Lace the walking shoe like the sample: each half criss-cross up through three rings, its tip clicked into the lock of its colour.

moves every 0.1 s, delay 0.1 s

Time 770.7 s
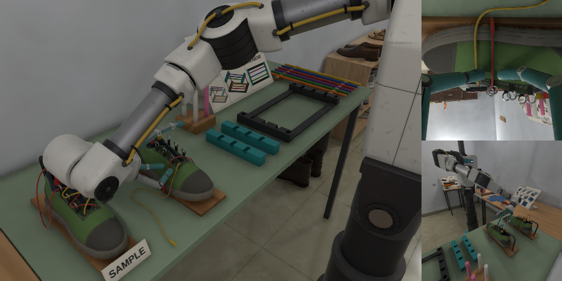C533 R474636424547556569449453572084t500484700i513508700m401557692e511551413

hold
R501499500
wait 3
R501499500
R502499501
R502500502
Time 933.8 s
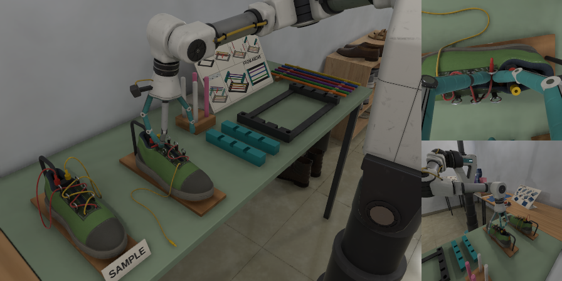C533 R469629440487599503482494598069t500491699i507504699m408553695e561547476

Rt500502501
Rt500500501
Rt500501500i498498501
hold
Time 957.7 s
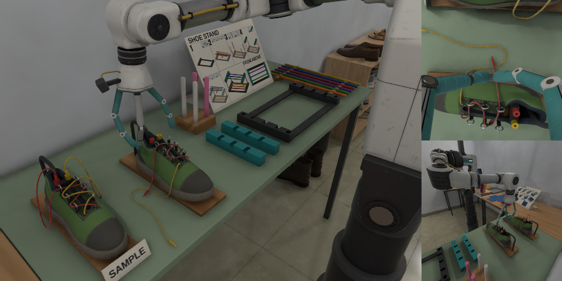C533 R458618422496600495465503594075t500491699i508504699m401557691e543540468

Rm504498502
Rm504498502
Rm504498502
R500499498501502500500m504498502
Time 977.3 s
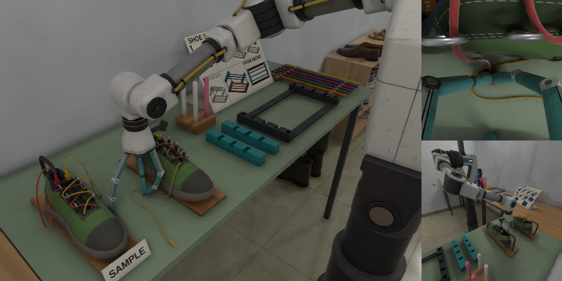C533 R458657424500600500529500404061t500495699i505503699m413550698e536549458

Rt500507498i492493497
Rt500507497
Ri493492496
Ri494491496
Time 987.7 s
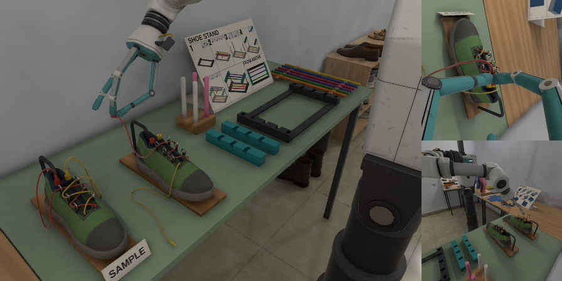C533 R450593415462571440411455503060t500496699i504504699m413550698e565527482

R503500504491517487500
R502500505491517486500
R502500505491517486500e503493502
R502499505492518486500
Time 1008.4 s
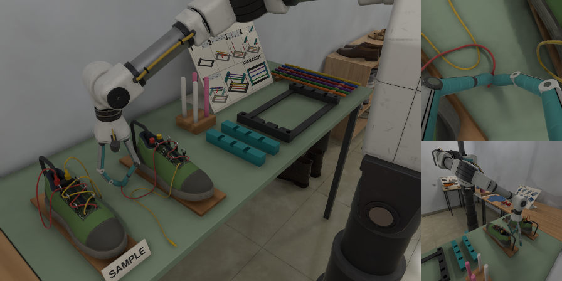C533 R442652426500600500401500517082t500496699i502505699m384567680e522536446

R501502501499484501500
R501502502499483501500
R501503502499483501500
R501503502500483501500e501501501
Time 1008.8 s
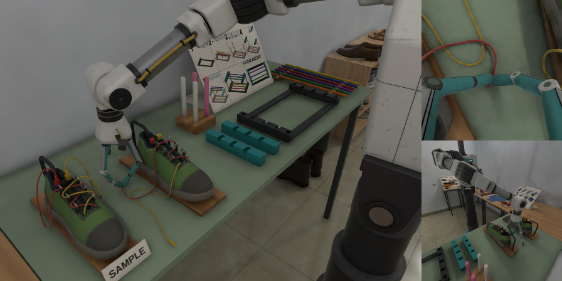C533 R443653427499600500400499500082t500496699i502505699m384567680e523537447

R502503501500484501500
R501503501500486501500
R501504500500491501500
R501506500
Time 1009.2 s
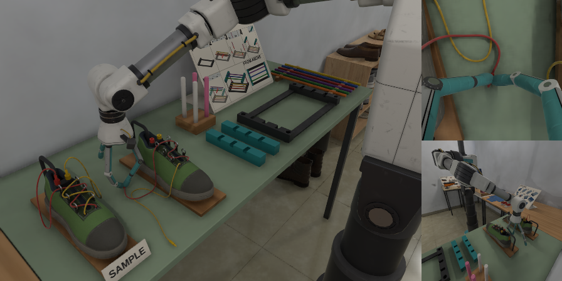C533 R443655428498600499402498481082t500496699i502505699m384567680e523538448

R501506499
R501504499
hold
hold
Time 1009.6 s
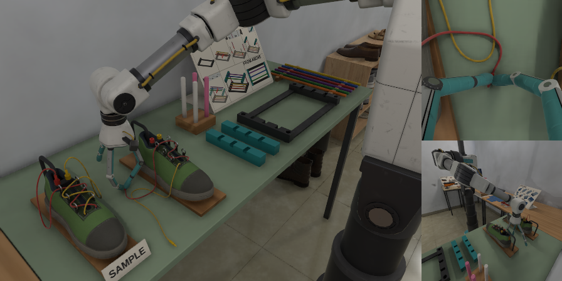C533 R443657428498600499403497477082t500496699i502505699m384567680e523539448

R501500499
hold
hold
Rt500496499i504502499
hold
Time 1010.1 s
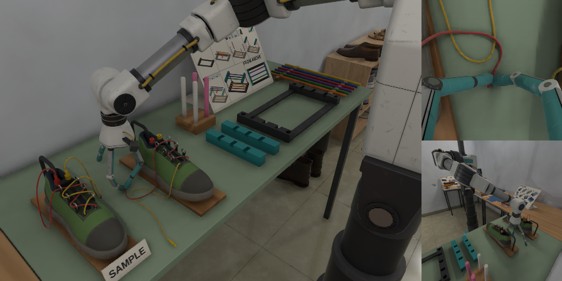C533 R443657428498600499403497477082t500496699i502505699m384567680e523539448

Rt500497499
Rt500494501i505503501
Ri504501501
Ri504500502
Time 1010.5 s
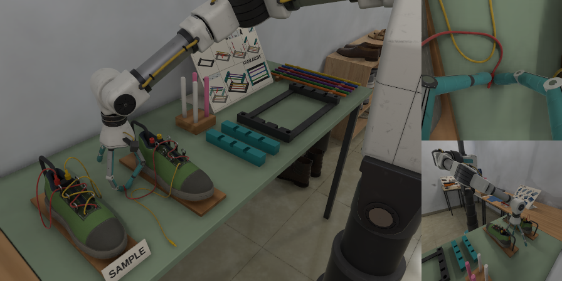C533 R443657428498600499403497477088t500492698i506507698m384567680e523539448

Ri503499501
hold
Ri501499500
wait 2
R500499498501501501500t500499501
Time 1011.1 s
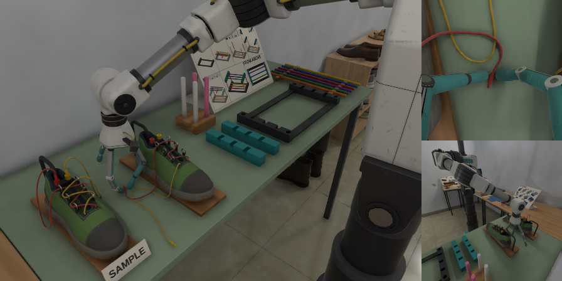C533 R443657428498600499403497477093t500488699i511507699m384567680e523539448

R501499498503504502500
R502498498505507503500
R502497498506510504500
R502497498507511505500
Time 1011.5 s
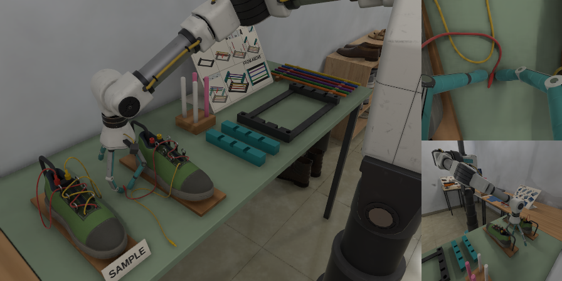C533 R443657428495600502402496482094t500487700i511506699m384567680e524539448

R502497498508511506500
R502497498508511506500
R502498498508511506500e498495498
R501498498506510505500
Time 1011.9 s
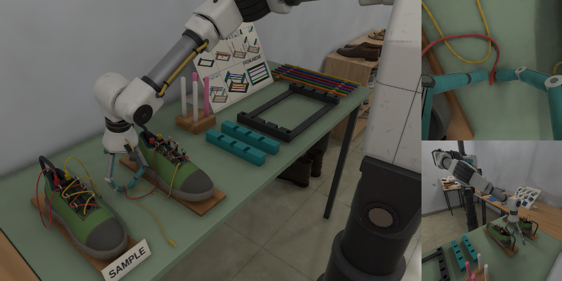C533 R443656429490599512401491495094t500487700i511506699m384567680e524537449

R500498497505508504500
hold
hold
hold
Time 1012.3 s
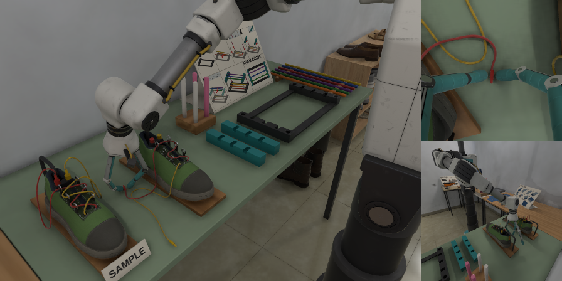C533 R443656429487597518401487502094t500487700i511506699m384567680e523536449

hold
Rt500502500i498499500
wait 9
R500500499
hold
R501501499
hold
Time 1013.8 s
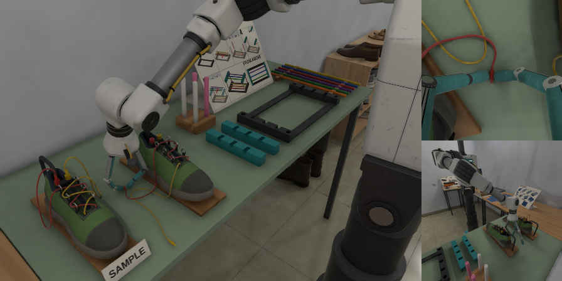C533 R443656429487597518401486503091t500489700i509505699m384567680e523536448

hold
R500500499
hold
R500500498
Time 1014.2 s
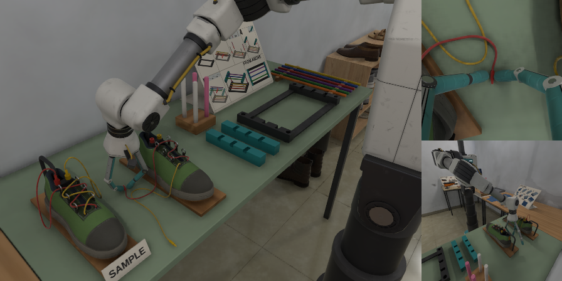C533 R443657429487597518401486503091t500489700i509505699m384567680e523536448

hold
Rt500501499
hold
R500500499
hold
R501500499
Rt500499501
hold
R500499499t500497502
Rt500496502
Rt500495502
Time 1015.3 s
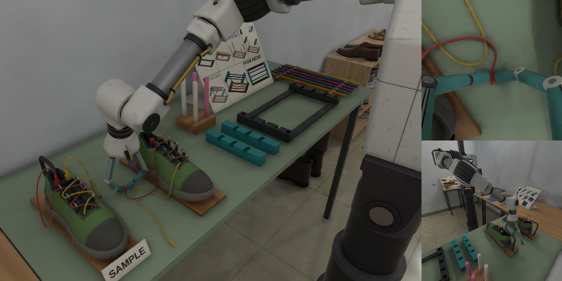C533 R443657429487597518401486503090t500490699i509506699m384567680e523536448

hold
R501500499t500495501
Rt500496500
Rt500496499
Rt500498499
Rt500501499
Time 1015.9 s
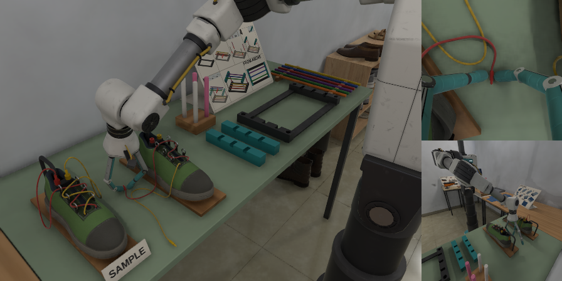C533 R443657429487597518401486503092t500487700i509506699m384567680e523536448

Rt500503500
Rt500504501
R500498498t500503501
Rt500503501
Rt500501501
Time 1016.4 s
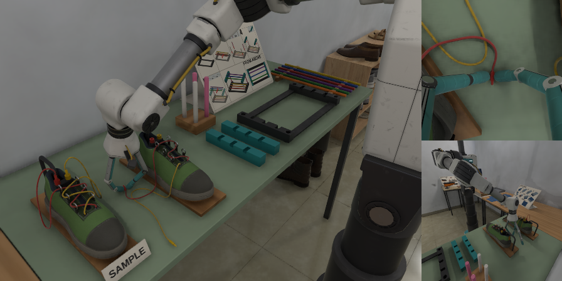C533 R443657429487597518401486503090t500490699i509506699m384567680e523536448

R500499499t500499500
Rt500496500
Rt500496499
Rt500507499i494496499
Rt500508499
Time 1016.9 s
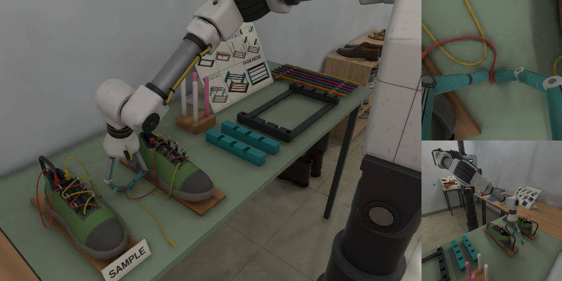C533 R443657429487597518401486503091t500488699i509505699m384567680e523536448

Ri495497499
Rt500504499i496497498
Rt500504499i494496497
Rt500504498i493494496
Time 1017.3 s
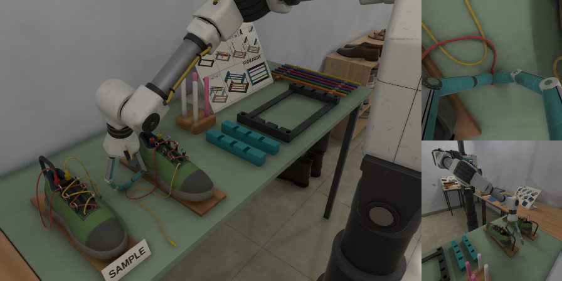C533 R443657429487597518401486503083t500496699i505504699m384567680e523536448

Rt500504498i492492496
hold
Ri493491496
hold
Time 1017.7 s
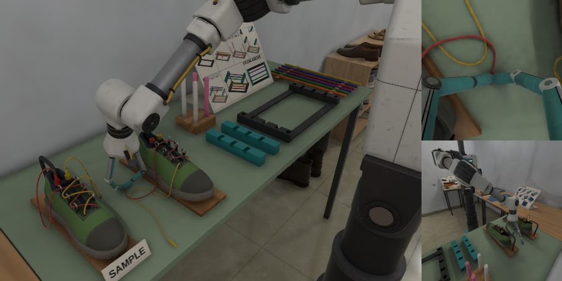C533 R443657429487597518401486503082t500496698i504503698m384567680e523536448

hold
R500497499
R500494499
R501491499500502499500
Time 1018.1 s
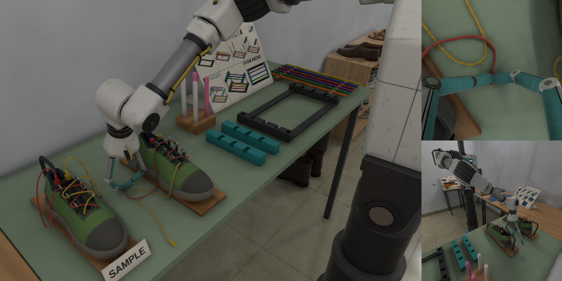C533 R443657429487597518401486503082t500496698i504503698m384567680e523536448

R501488499499503499500
R501487499498504498500
R500486499497504498500
R500487499497505498500
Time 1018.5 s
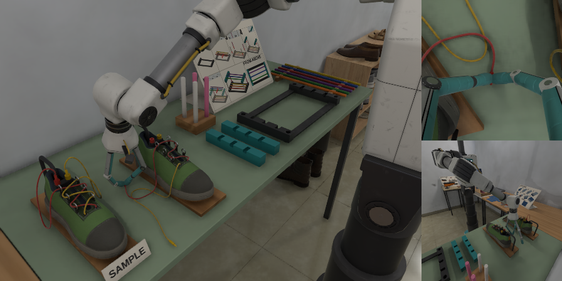C533 R443653429489598517401488506082t500496698i504503698m384567680e523535449

R500487500498505498500
R501489499498504498500
R500491499
R500494499499502499500
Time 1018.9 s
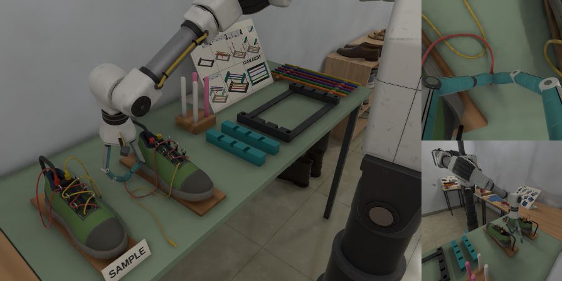C533 R443650429492598515401490511082t500496698i504503698m384567680e523533450

hold
hold
hold
R501493498500501500500
R502486498499502500500
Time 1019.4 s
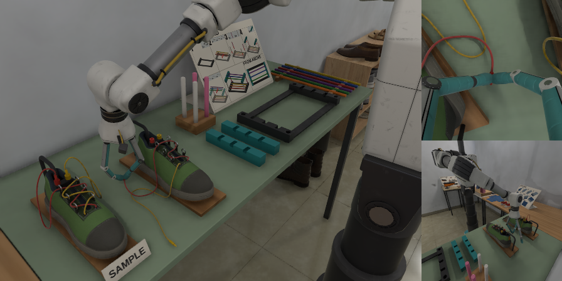C533 R443649429493599514401491513082t500496698i504503698m384567680e523532450

R502476498498504499500e502485506
R502469499497505499500
R502464499497506498500
R503463499497506498500
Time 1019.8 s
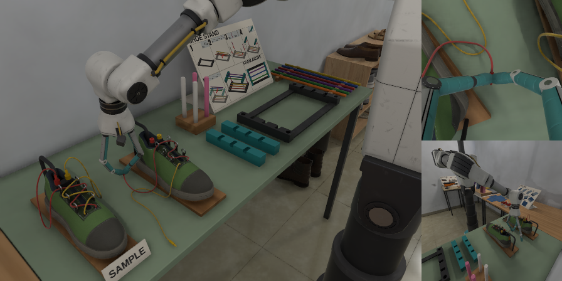C533 R444643428494599513402492517082t500496698i504503698m384567680e524528452

R503463499496506498500
R503464499496506498500e504479506
R503464500496506498500
R503465500497506498500
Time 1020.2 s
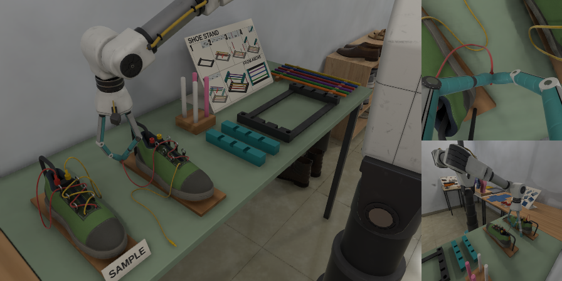C533 R445630428496600509403494524082t500496698i504503698m384567680e526521455

R505468501495508498500
R505470503492510498500
R507474505489512498500
R507476506487513498500
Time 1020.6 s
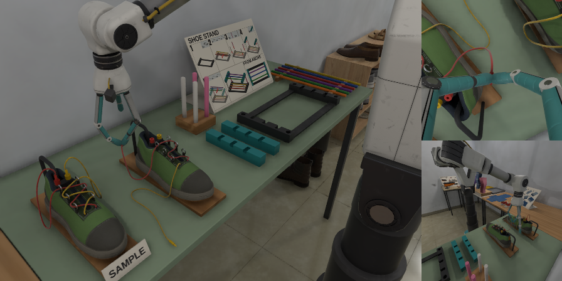C533 R446620429499600503406498533082t500496698i504503698m384567680e529515458

R508478507487514499500
R508479506487514499500
R509481506487514499500
R509483506486514500500
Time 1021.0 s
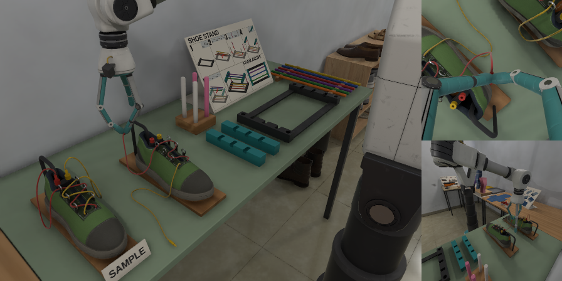C533 R449613430500600490411504545082t500496698i504503698m384567680e535514464

R509487506486514501500
R510490507486514502500e526505521
R510492507486514503500
R510493508487515503500
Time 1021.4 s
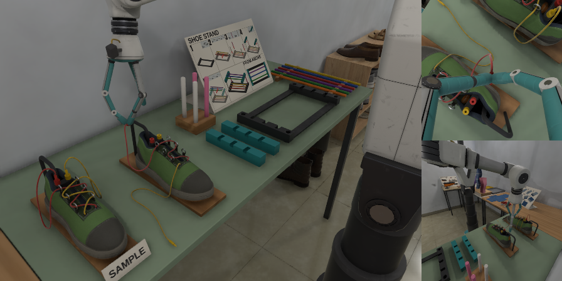C533 R451607432495596473421513559082t500496698i504503698m384567680e543515471

R510493507487514503500
R510494507487514503500
R510494507486514503500
R510495508486514504500
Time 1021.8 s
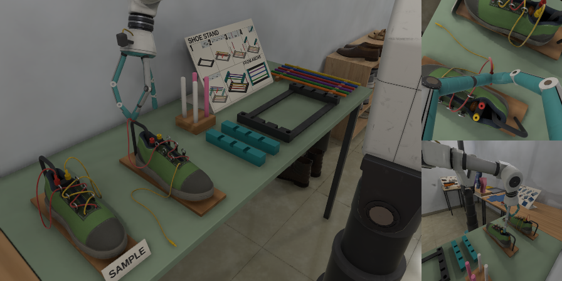C533 R454605434487591462430519568082t500496698i504503698m384567680e553518477

R511498510486513505500
R513502513487512507500
R513504514487512508500e542518514
R514506514486512509500
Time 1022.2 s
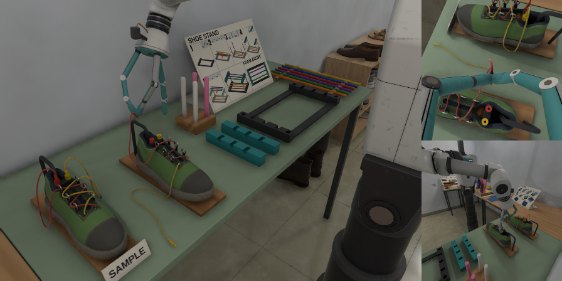C533 R457604437474582449441528576082t500496698i504503698m384567680e565522483

R514506514486512509500
R514506514486511509500
R514506514487511509500
R513508512487511509500
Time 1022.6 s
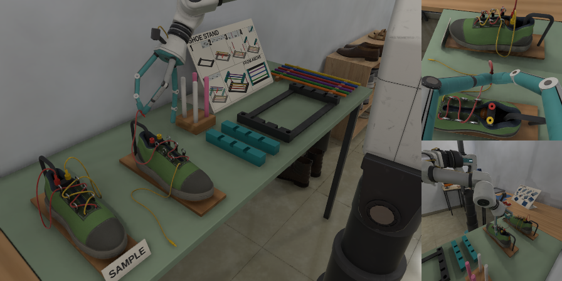C533 R460605442459570442448535578082t500496698i504503698m384567680e579529486

R511514510486510510500
R509520507486507511500
R506527505486505512500
R504529503486503512500e510544488
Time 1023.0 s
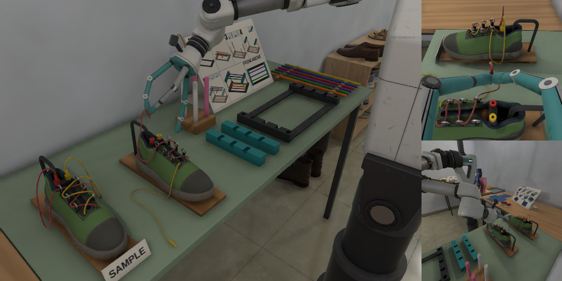C533 R463608446445555437453542578082t500496698i504503698m384567680e590538487

R502527501488503511500
R501521499490502509500
R501513499
hold
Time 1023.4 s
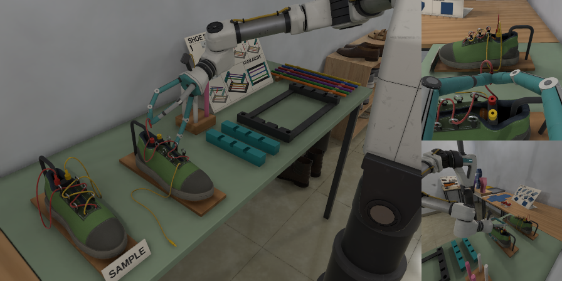C533 R464616447437539433450546573082t500496698i504503698m384567680e593552483

hold
R500499498
hold
hold
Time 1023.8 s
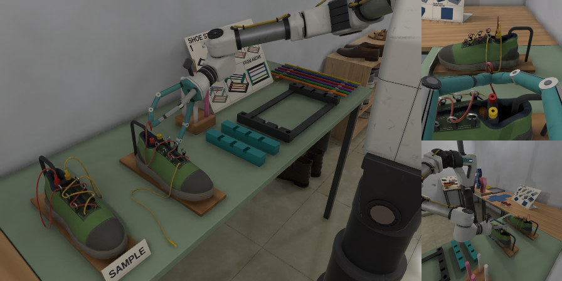C533 R464618447436535432449547572082t500496698i504503698m384567680e593554482

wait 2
R500500499501500501500
R500502499
R500504499502500502500
R500505498503500502500
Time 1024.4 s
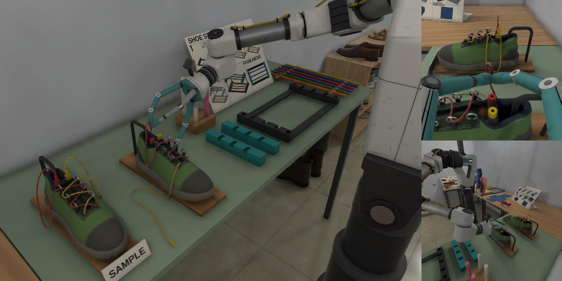C533 R464618447435535432449546572082t500496698i504503698m384567680e593555482

R500506498504500503500
R500506498504500503500
R500506499504500503500
R500506499504500503500
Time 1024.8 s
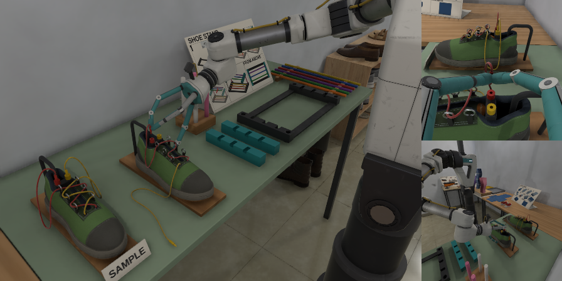C533 R464620447435535433448543574082t500496698i504503698m384567680e593556481

R500505499504500502500
R500504498503500502500
hold
hold
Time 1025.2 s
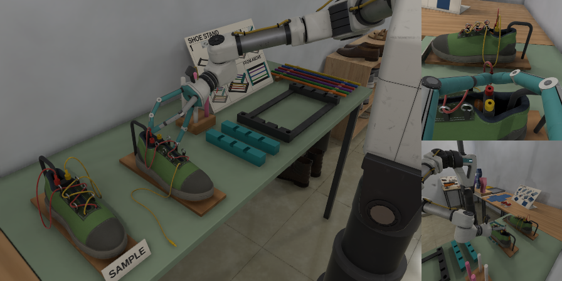C533 R463623447434536435446538575082t500496698i504503698m384567680e593557481

hold
R501500499
R502500499
R502500499
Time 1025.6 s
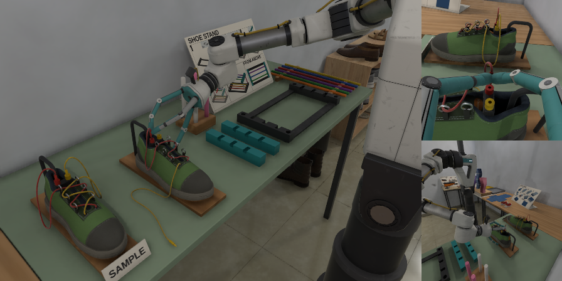C533 R463623447433536435446537576082t500496698i504503698m384567680e594557480

R502500499
hold
R501500498
R500500498
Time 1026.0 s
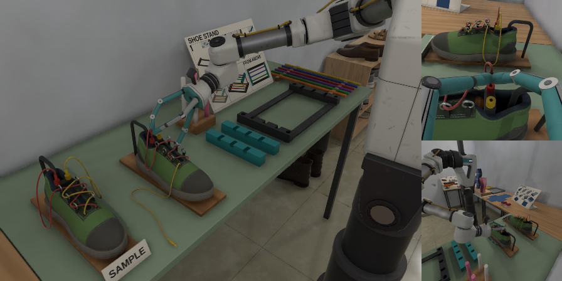C533 R464624447433536435446537576082t500496698i504503698m384567680e594558480

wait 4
R500499499
hold
hold
R500500499
hold
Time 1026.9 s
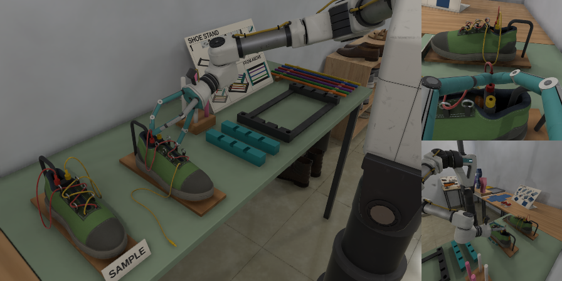C533 R464624447433536435446537576082t500496698i504503698m384567680e594558480

R500500499
R500500499
R500501499
hold
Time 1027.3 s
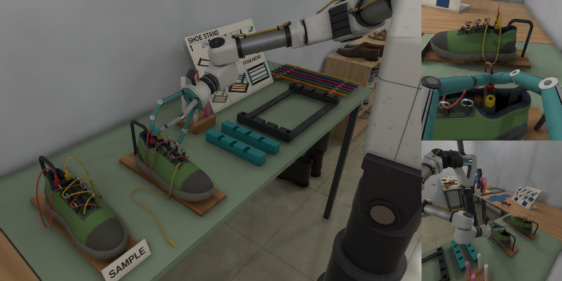C533 R464625447433536435446537576082t500496698i504503698m384567680e594558480

R501501499
R501501499
hold
R500501499
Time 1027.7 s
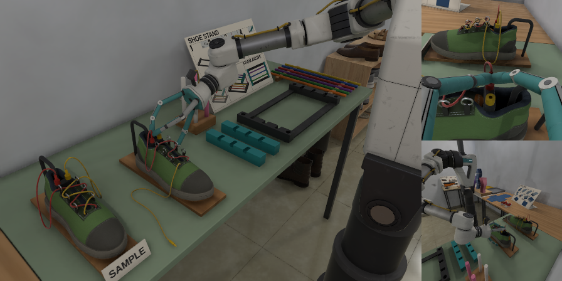C533 R464625447433536435446537576082t500495699i504502698m384567680e593558480

hold
hold
R500499499
R500499498
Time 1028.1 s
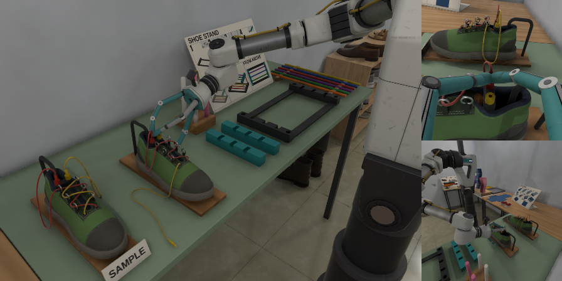C533 R464626447433536435446537576083t500495699i504502698m384567680e593559480

hold
hold
hold
hold
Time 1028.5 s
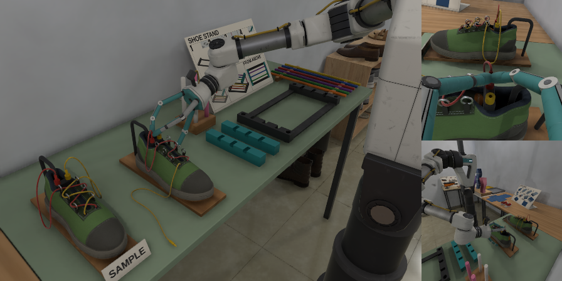C533 R464626447433536435446537576083t500495699i504502698m384567680e593559480

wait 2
R500499498
hold
R500500498
hold
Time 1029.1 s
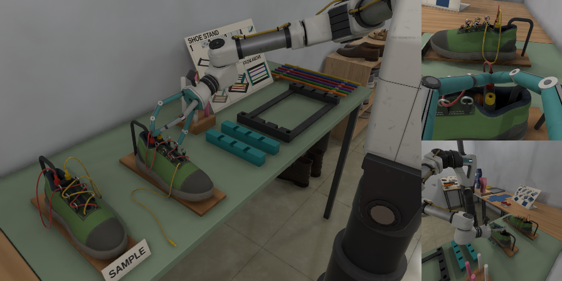C533 R464626447433536435446537576083t500495699i504502698m384567680e593559480

hold
R500501498
hold
hold
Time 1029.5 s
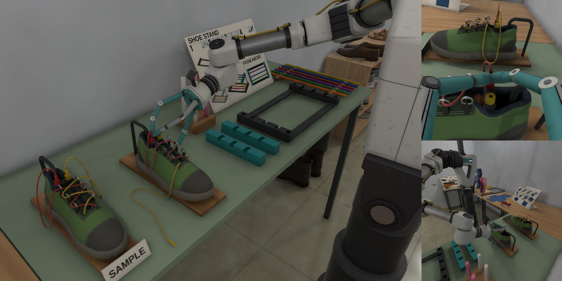C533 R464626447433536435446537576083t500495699i504502698m384567680e593559480

R501501498
R501502498
hold
hold
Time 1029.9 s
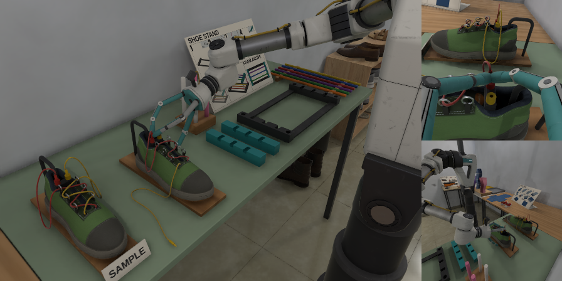C533 R464626447433536435446537576083t500495699i505501698m384567680e593559480

R500502499
hold
Rt500501500i499501500
R499498498
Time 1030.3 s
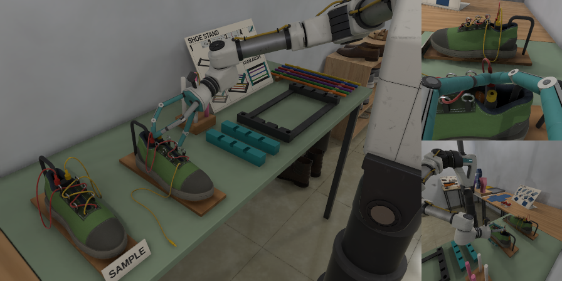C533 R464627447433536435446537576081t500495698i503500697m384567680e593559479

R500498498i500501500
hold
R501499499
hold
